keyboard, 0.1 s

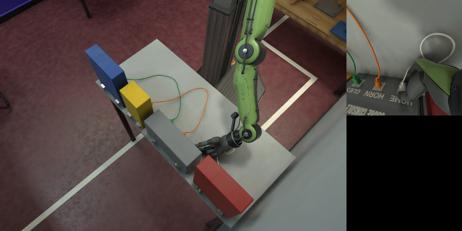R 70 982 328, -99 8 -14, 9 99 -5, 16, tips 15 25 124, 15 69 125, 6 44 71, -10 40 66. Camera 1029, -3 90 44, 100 3 0

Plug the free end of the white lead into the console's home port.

> d7 w1 middle 0 1 2
